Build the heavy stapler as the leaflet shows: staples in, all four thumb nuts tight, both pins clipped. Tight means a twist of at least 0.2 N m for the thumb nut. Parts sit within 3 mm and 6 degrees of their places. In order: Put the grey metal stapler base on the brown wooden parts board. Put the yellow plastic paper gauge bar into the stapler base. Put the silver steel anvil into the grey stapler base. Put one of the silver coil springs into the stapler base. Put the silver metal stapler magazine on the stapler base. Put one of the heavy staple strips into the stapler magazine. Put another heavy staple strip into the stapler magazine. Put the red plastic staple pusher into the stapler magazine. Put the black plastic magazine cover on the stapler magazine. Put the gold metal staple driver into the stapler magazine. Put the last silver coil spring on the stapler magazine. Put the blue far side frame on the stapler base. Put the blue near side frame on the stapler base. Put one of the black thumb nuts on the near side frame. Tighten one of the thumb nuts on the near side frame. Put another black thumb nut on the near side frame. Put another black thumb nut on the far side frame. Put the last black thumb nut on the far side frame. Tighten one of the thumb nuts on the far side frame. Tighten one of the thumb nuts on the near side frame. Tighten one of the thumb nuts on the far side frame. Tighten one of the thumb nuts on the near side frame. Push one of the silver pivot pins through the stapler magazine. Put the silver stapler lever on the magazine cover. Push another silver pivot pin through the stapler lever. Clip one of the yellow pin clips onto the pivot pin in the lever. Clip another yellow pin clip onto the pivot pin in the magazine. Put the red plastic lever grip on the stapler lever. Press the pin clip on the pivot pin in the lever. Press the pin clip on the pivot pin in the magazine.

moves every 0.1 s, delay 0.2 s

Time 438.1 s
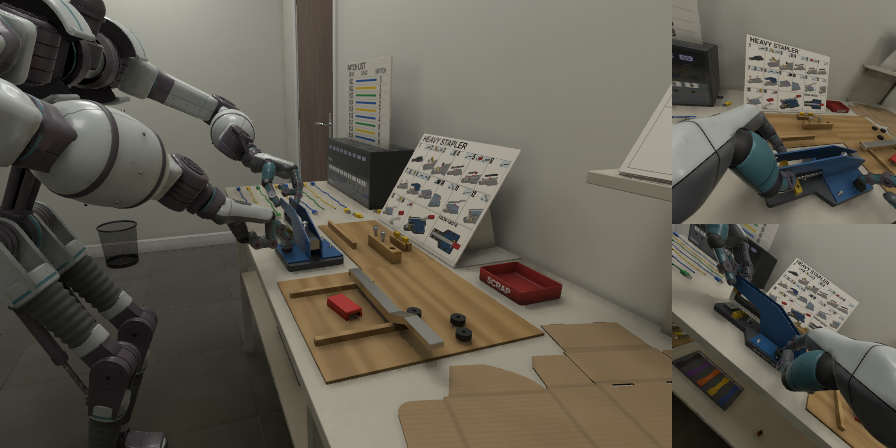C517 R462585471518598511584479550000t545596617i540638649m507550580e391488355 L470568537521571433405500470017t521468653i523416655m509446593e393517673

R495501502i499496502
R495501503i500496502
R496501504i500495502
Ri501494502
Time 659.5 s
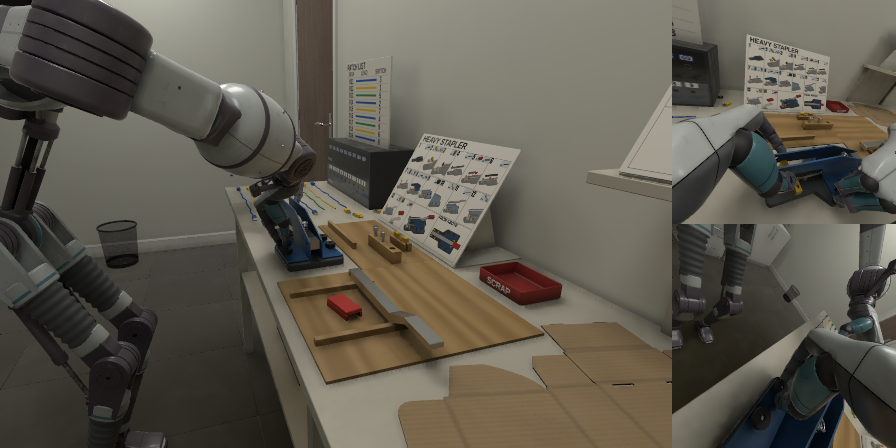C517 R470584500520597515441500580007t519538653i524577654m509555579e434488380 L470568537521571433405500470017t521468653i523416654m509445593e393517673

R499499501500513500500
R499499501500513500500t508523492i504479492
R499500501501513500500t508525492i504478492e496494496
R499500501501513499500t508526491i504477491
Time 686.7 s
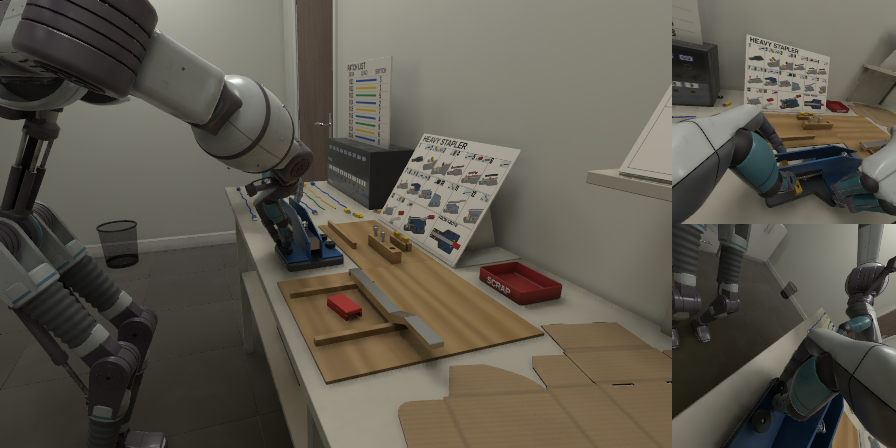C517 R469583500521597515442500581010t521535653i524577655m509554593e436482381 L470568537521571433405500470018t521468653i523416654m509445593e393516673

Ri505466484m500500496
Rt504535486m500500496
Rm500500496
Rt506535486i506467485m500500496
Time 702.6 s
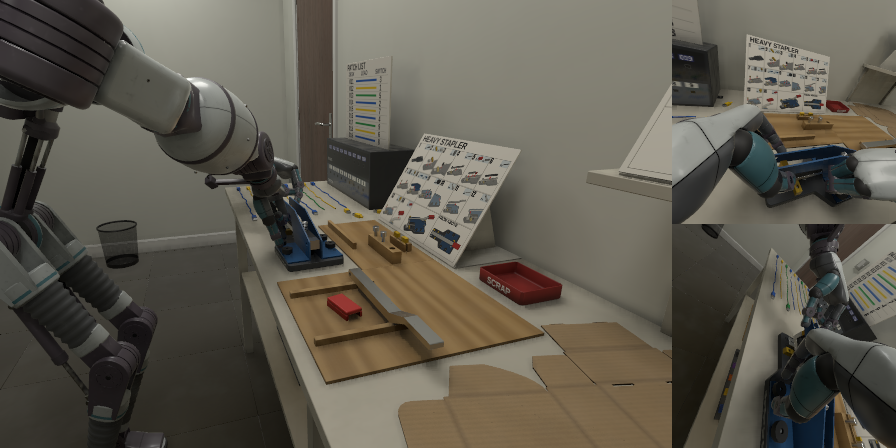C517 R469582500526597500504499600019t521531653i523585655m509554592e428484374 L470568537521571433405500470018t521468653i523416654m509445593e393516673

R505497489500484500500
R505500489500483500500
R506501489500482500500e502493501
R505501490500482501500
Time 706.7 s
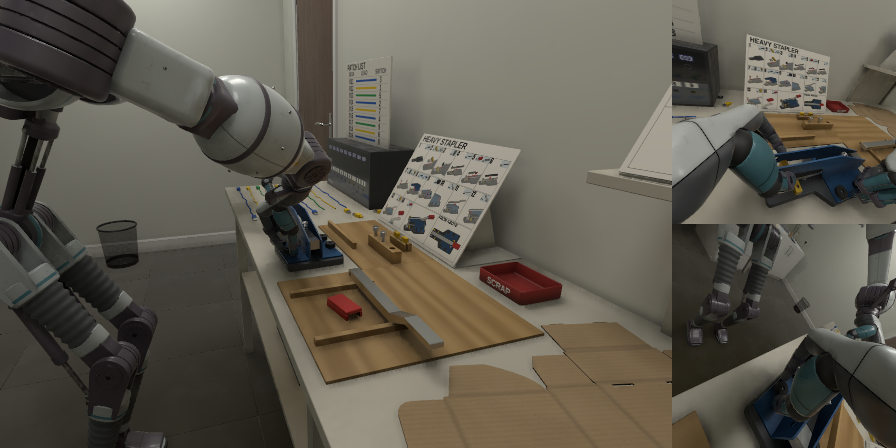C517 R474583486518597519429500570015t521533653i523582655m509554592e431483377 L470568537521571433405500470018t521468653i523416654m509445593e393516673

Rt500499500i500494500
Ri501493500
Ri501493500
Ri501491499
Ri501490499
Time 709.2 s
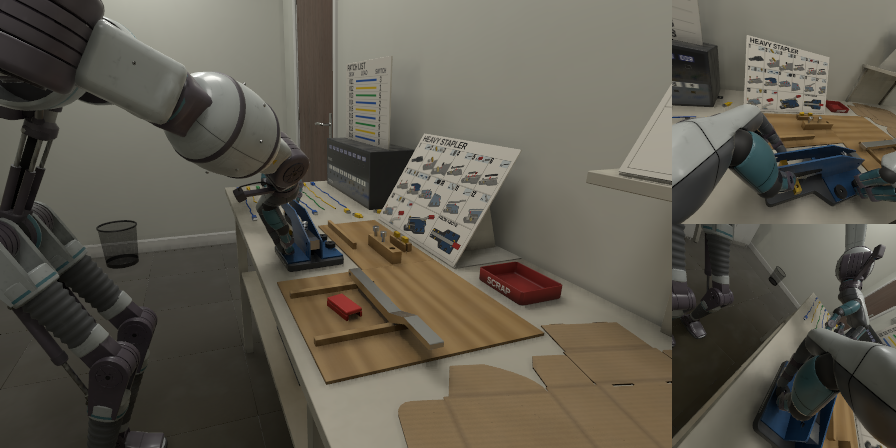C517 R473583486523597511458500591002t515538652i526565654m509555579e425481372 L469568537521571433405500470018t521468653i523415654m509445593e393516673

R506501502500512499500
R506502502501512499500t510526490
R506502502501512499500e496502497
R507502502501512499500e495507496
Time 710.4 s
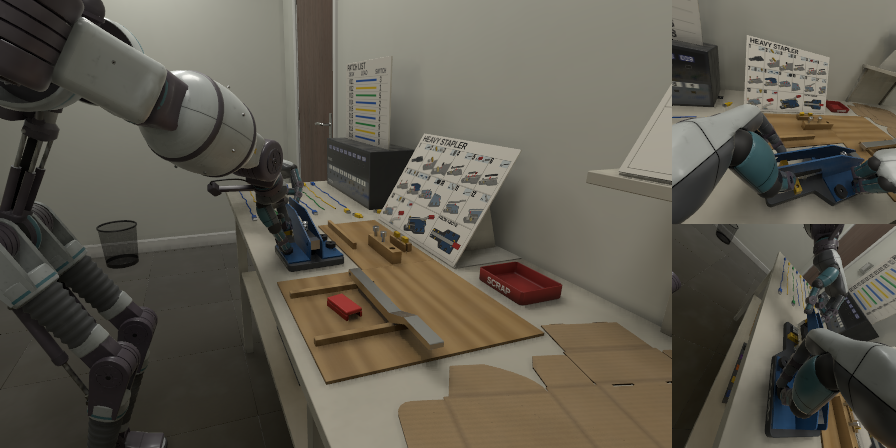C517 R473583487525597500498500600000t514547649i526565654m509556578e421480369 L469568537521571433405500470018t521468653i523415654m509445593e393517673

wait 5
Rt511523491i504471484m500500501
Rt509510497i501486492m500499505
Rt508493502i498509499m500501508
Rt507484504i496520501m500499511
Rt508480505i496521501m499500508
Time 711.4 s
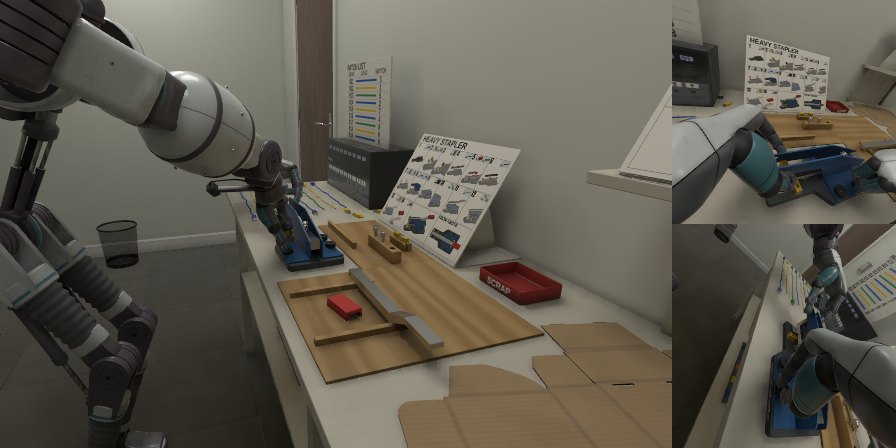C517 R473583487525597500499500600000t514548649i526566654m509555581e421480369 L469568537521571433405500470018t521468653i523415654m509445593e393517673

Rt510476506i496522501m499499506
Rt508477504i498511500m500499503
R502506498t507479503i500501500m500500502
Rt505480503i500496500m500500501
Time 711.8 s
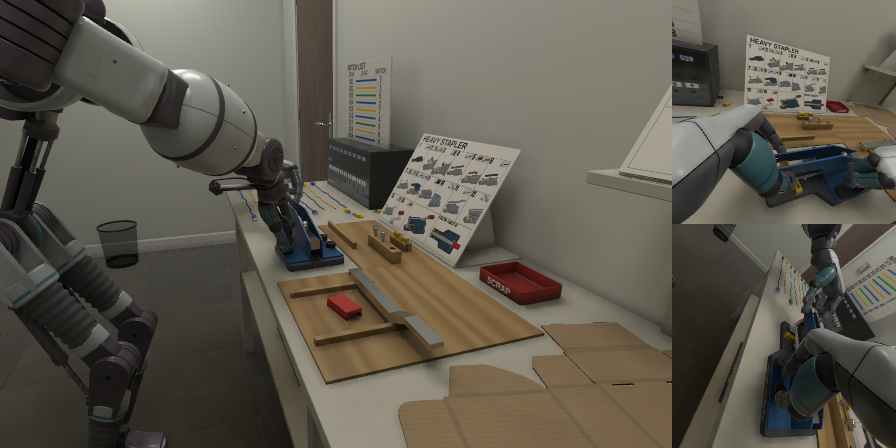C517 R474582488527596500499500600012t521539651i522588655m508555591e421480369 L470568538521571433405500470018t521468653i523415654m509445593e393517673

Rt499498500
Rt496508500
Rt496511499i501496500
hold
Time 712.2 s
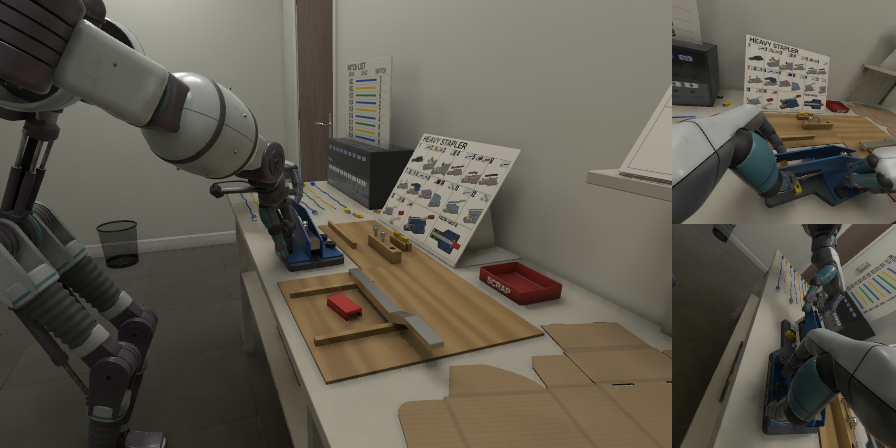C517 R475583487526597501499499600030t525521654i522588655m508555593e421480369 L470568537521571433405500470018t521468653i523415654m509445593e393517673

Rt499503499
Rt500507499i501493499m500500499
Rt500512497i501488497m500499496
Rt499500500i499500500m500500501
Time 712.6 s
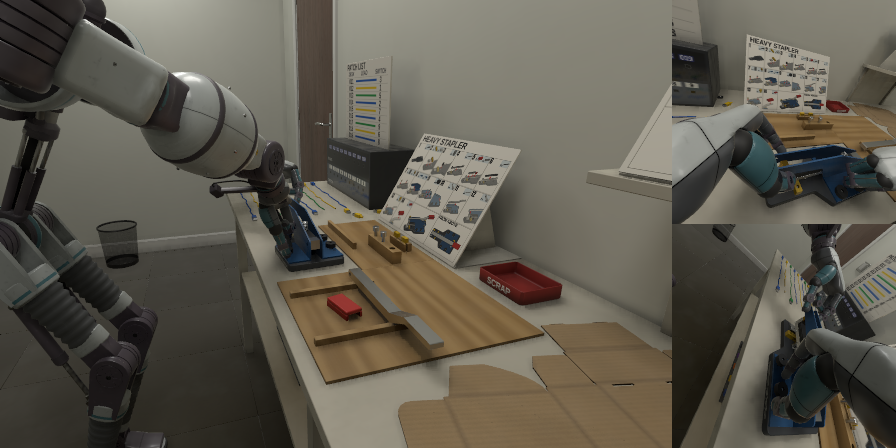C517 R475583487526597501499499600020t522530653i523586655m508555593e421480369 L470568537521571433405500470018t521468653i523415654m509445593e393517673

Ri499505501m500500502
Rt500495502i499509502
Rt500497501i499507501
Rt500499500
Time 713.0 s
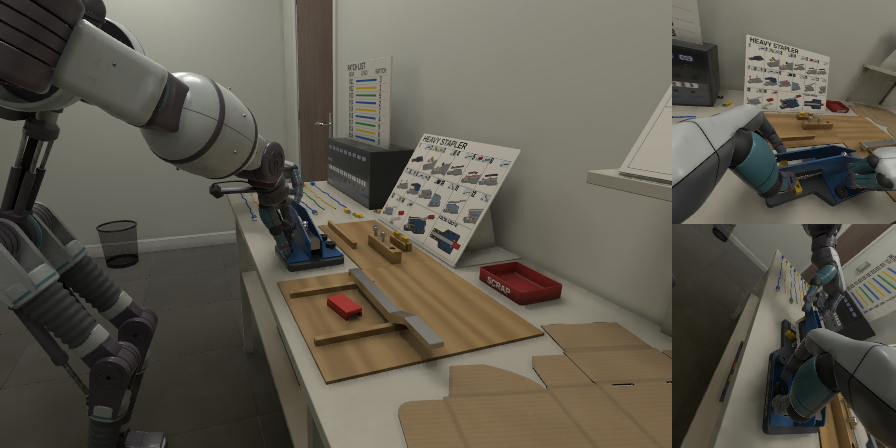C517 R475583487526597501499500600016t521532653i523582654m508554593e421480369 L470568537521571433405500470018t521468653i523415654m509445593e393517673

Ri499505501
Ri499504500
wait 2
Ri500501500
hold
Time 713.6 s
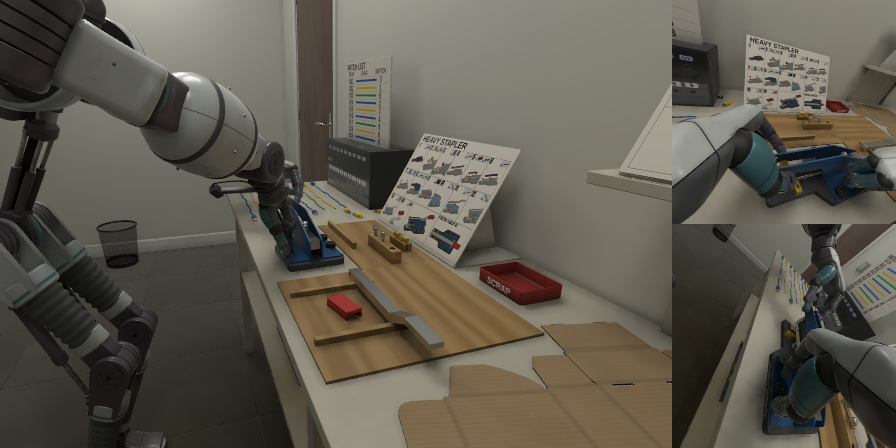C517 R475583487526597501499499600020t521530653i522588655m508554593e421480369 L470568537521571433405500470018t521468653i523415654m509445593e393517673

Rt501501500
Ri500500501
R500501500500498500500i500499500
R500501500500496500500
R500501500500493500500i500499500
R500501499499489500500i500499500
R500501498499486500500t499500500i500498500
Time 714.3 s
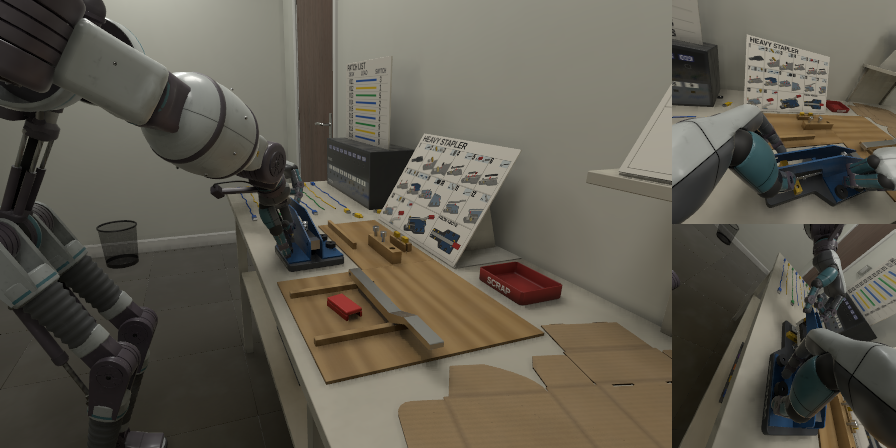C517 R475583487526596502496499600019t522531653i522587655m508554593e421480369 L470568537521571433405500470018t521468653i523415654m509445593e393517673

R500501498500484501500
R500501498500484501500
R500501498500483501500e507502506
R500501499500483500500
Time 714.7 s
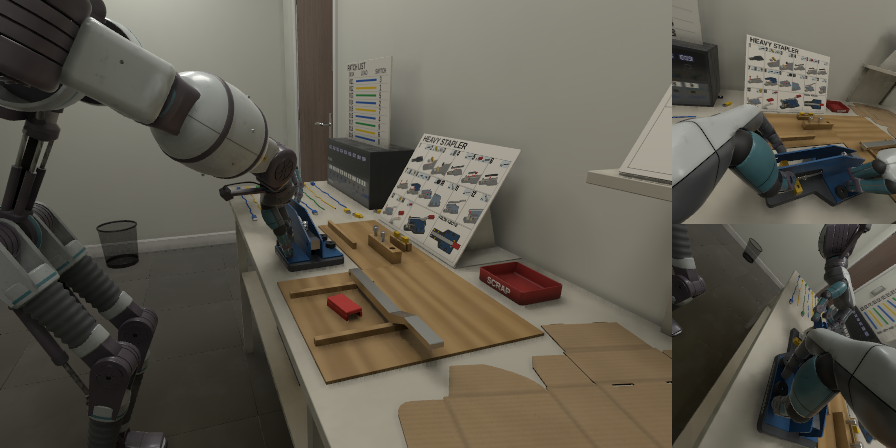C517 R474583487525597507476499597019t521531653i522586655m508554593e422480370 L470568537521571433405500470018t521468653i523415654m509445593e393517673

R500501500500484500500
R500502500499487500500
R500501499499491500500
R500501499499495500500
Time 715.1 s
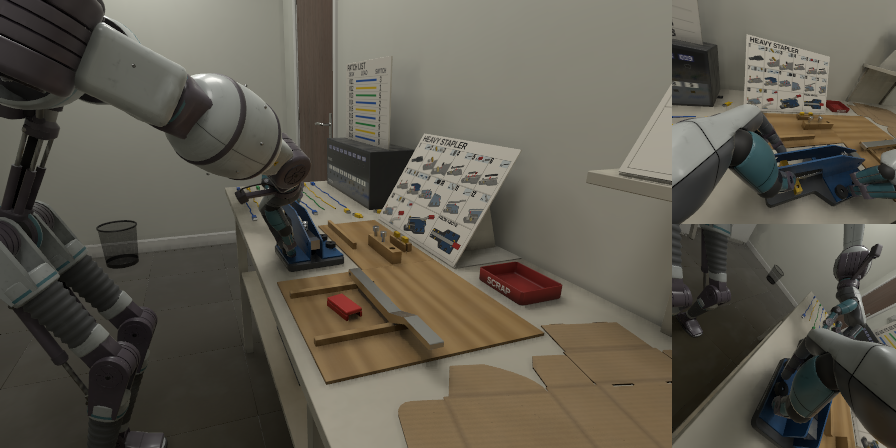C517 R474583487523596513455499589018t521531653i522585655m508554593e425481372 L470569537521571433405500470018t521468653i523415654m509445593e393516673

R500501499
hold
hold
hold
hold
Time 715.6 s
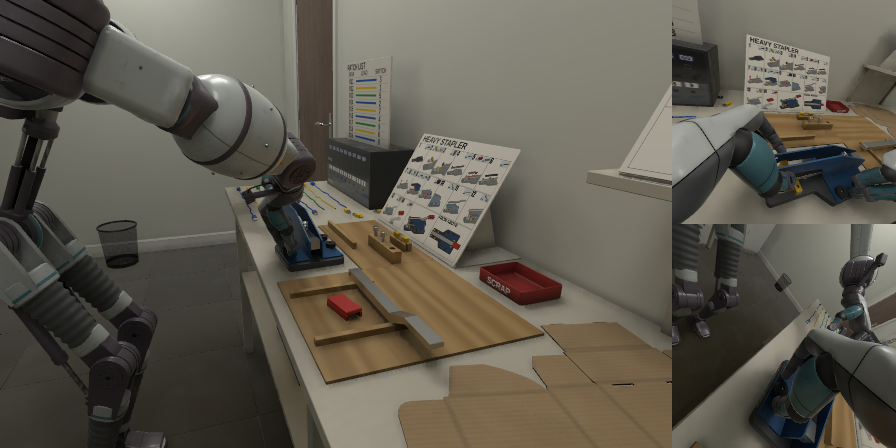C517 R474583486523596514449500586018t521531653i522585655m508554593e426482373 L470568537521571433405500470018t521468653i523415654m509445593e393516673

hold
R500501500500500500500
hold
hold
R500502499
R501502499i500501500
R501503499
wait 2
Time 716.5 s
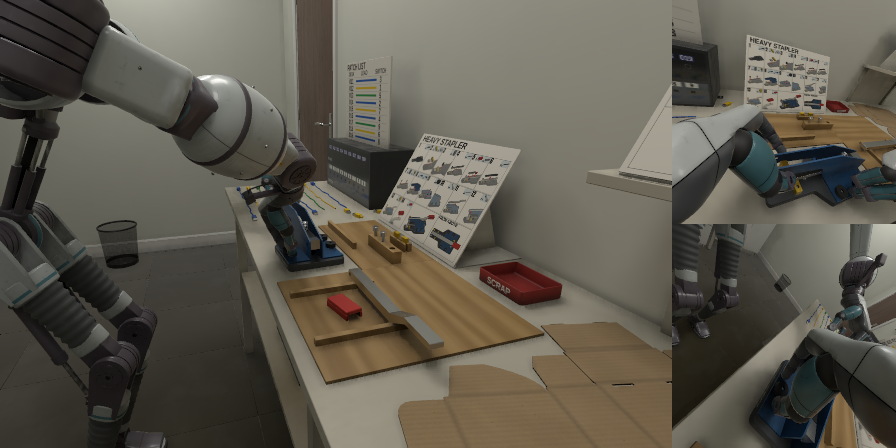C517 R474583486522596514449499586019t521531653i522586655m508554593e426482373 L469568537521571433405500470018t521468653i523415654m509445593e393516673

Rt500502500i500497500
Rt501504500i501495500
hold
R501503499499500500500t501504500i501494500
Rt500499500i501494500
Ri501493500
Ri501492499
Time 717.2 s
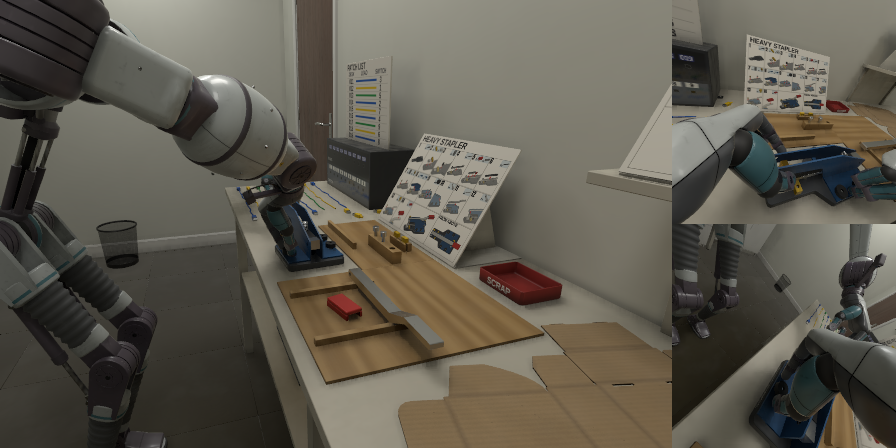C517 R474583486522596514449499586015t521534653i523584655m508554593e426482373 L469568537521571433405500470018t521468653i523415654m509445593e393516673

R501504499i501491499
Ri501491499
hold
Ri501492499
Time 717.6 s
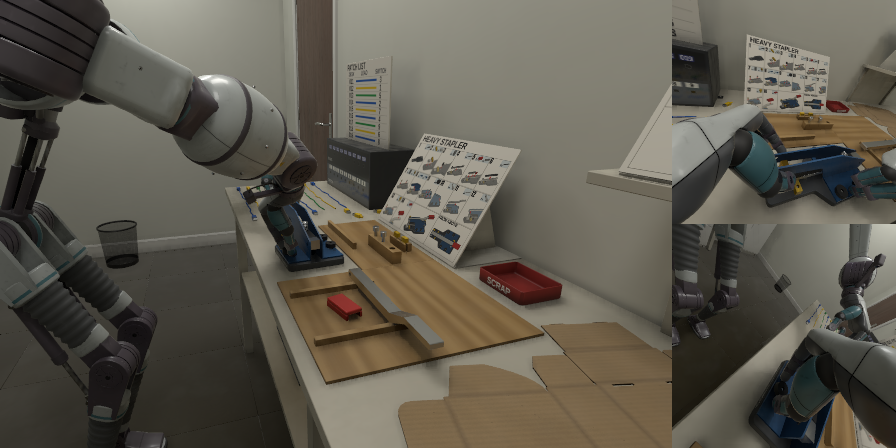C517 R474583487522596514449499586014t521532653i523580655m508554593e426483373 L469568537521571433405500470018t521468653i523415654m509445593e393516673

Ri501492499
Ri501494499
Rt501510498i502487496m500500498
Rt502524493i504475490m500499496
Rt504536487i507463483
R501504498499503500500t504536487i507464483m500500496
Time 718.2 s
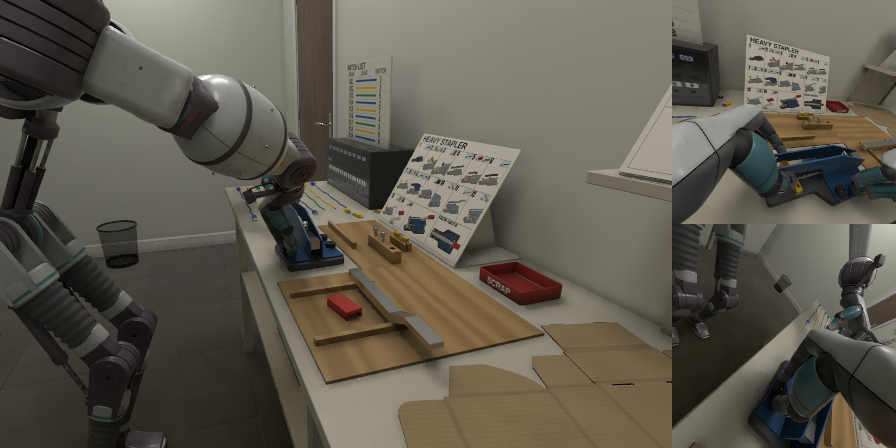C517 R474583487522596514449499586012t521533653i524576656m508554593e426483373 L469568537521571433405500470018t521468653i523415654m509445593e393516673

R501504498499507500500i507464483m500500496
R501504499499510500500m500500496
R501504499499510499500m500500496
R502504499499510499500t507536487m500500496e499494498
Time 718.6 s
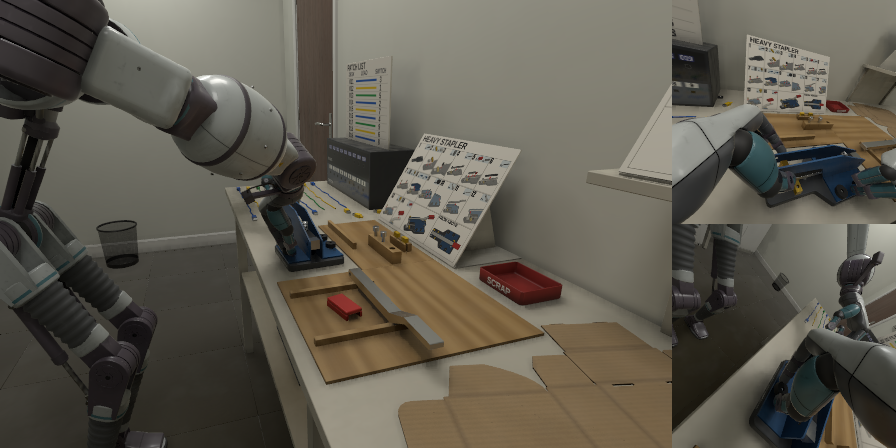C517 R474583487522597514452499588008t520535653i524574655m509554588e425482372 L469568537521571433405500470018t521468653i523415654m509445593e393516673

R502504500499511499500
R503504500499508500500m500500496
Rt507536487i506467484
Rt505534487m500501497
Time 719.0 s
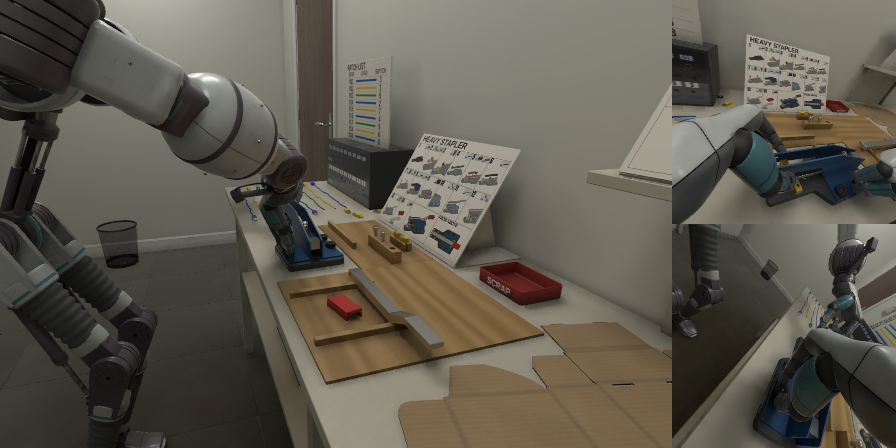C517 R474583487524597510465499594005t519537652i525569654m509554583e424481371 L469569537521571433405500470018t521468653i523415655m509445593e393517673

Rm500501498
hold
R507503501500501499500t503534486i506468484m500501499
Rt500528488 Li500501500
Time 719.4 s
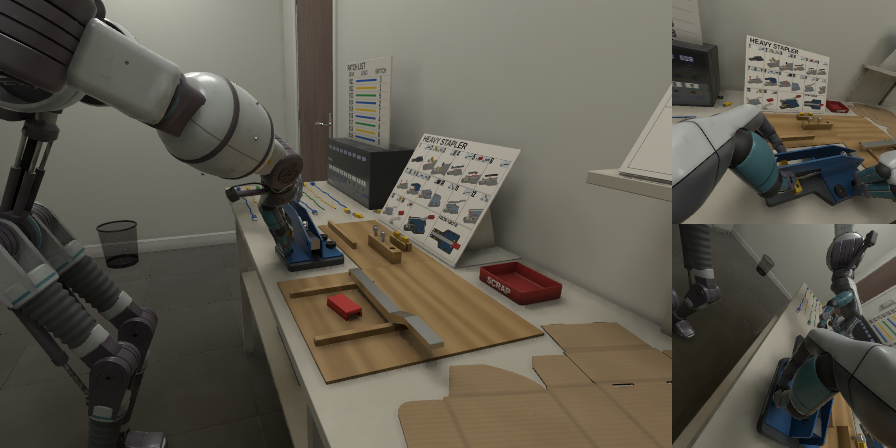C517 R473584486523597509467499595000t523540652i525566653m509555580e424480371 L469568537521571433405500470018t521468653i523415654m509445593e393517673

hold
Rt501526489i505475486
R505499502t497498502i498506502m500498514
Rt498501501i499506501m500498513
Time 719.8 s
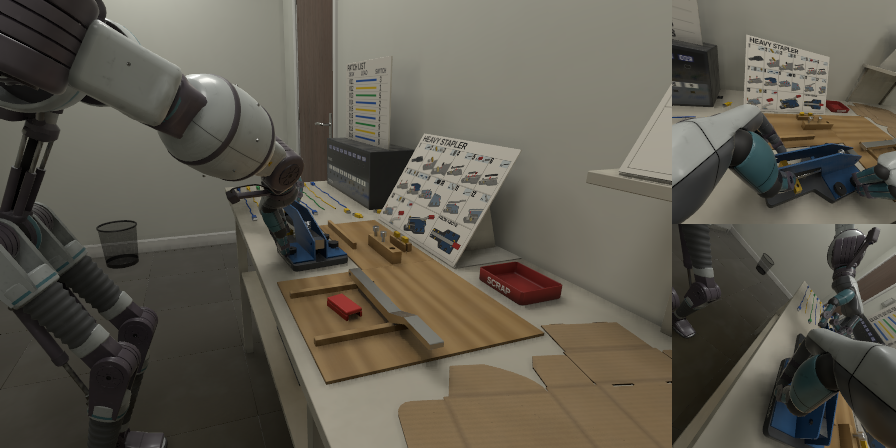C517 R474585486523597508468500595000t525548650i527559651m509556579e424480371 L470568537521571433405500470018t521468653i523416654m509445593e394517673

Rt498497501i498509502m500499509
Rt499496501i499509502m500501500
Rt499495501
Rt498495501i499507502
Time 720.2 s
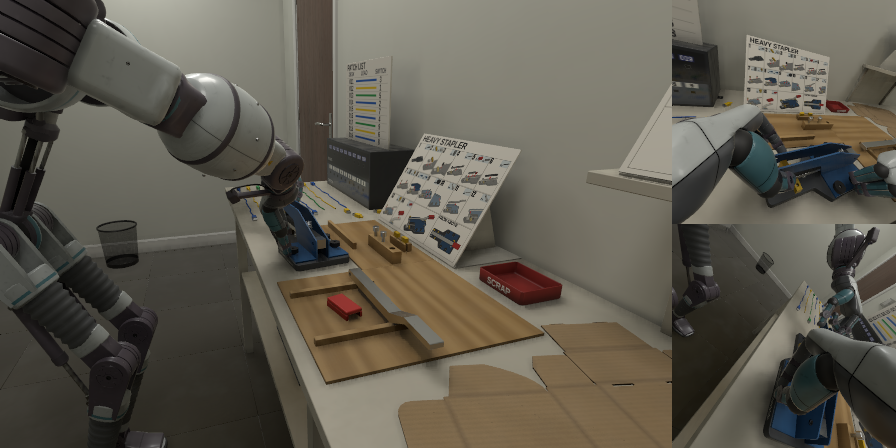C517 R474584486524597509468500595000t524547652i525564652m509554591e424480371 L470568537521571433405500470018t521468653i523416655m509445593e393517673

Rt498496500i499506501
Rt498494500i498509501
Rt498489500i498515501m500500502
Rt497484501i497521502m500500503
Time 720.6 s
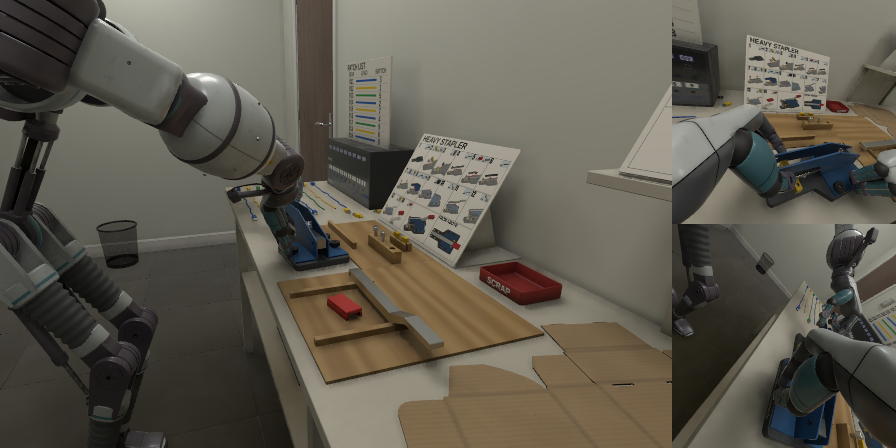C517 R474584486524597509468500595000t524542652i525568653m509555589e424480371 L469568537521571433405500470017t521468653i523416655m509445593e393517673

Rt498483500i497523501
Rt499493500i497522501
Rt500501500i497518501m500500501
Rt500506501
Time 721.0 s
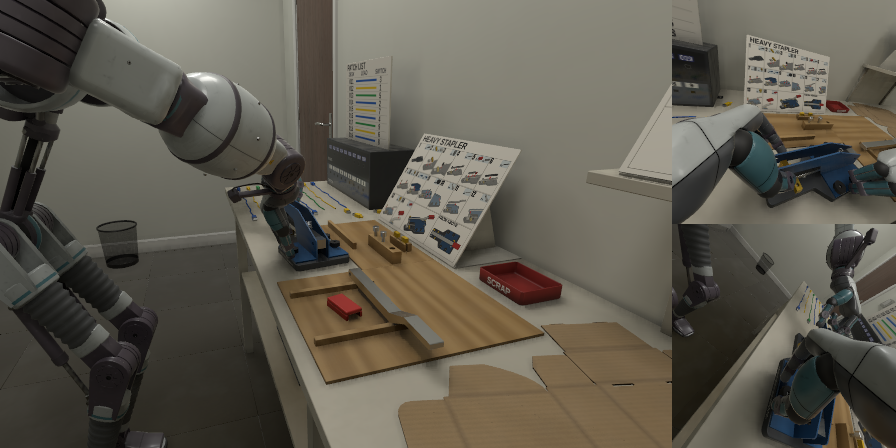C517 R475584486524597509468499595020t521527653i523581653m509555592e424480371 L469568537521571433405500470017t521468653i523416655m509445593e393517673

Ri498508502
Rt500503500
Rt501506499i500503501
Rt502518496i502485497m500500497
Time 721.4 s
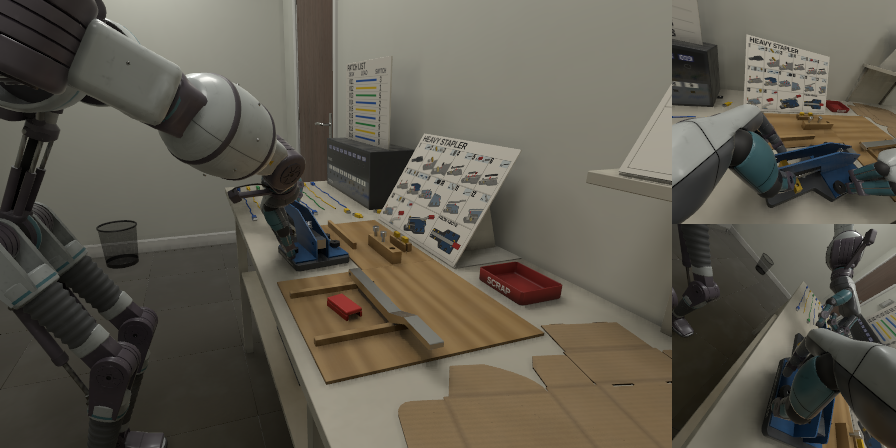C517 R475584486524597509468499595024t521528654i522591654m509555593e424480371 L470568537521571433405500470017t521468653i523416655m509445593e393517673

Rt503526493i504474494m500499496
Rt502522494i504476495
Rt500517495i502487497m500500496
R501499503t497484503i497516505m500500503
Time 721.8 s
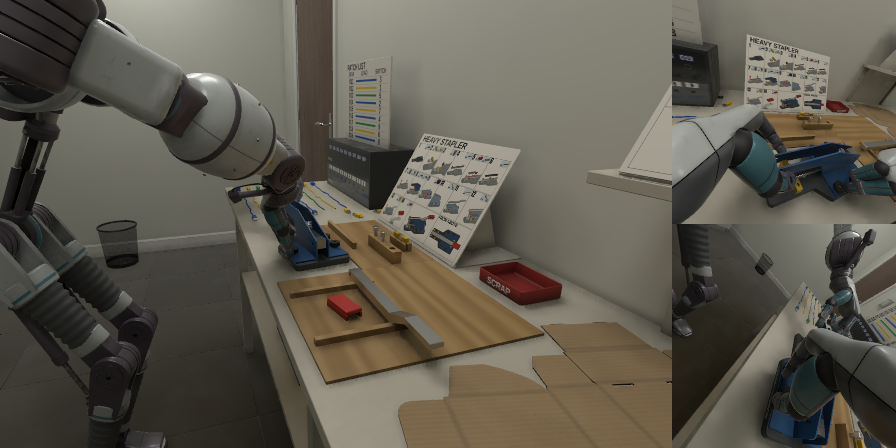C517 R475584487524597509468499595009t523539652i523581653m509554590e424481371 L470568537521571433405500470017t521468653i523416655m509445593e393517673

R502498504t496480503i496520505m500500503
R503497504t496478503i497519504m500500503
R504499503t499492501i498516502m499501502
R503500501t501502500i499509501
